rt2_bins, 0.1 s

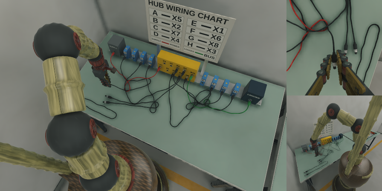R 464 330 957, -1 1 -100, -99 -16 1, 14. Base. Camera 76 -202 1923, 37 27 -89, 44 -89 -9

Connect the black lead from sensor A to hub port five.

0 140 111 133 128 128 102 240 128 128 128
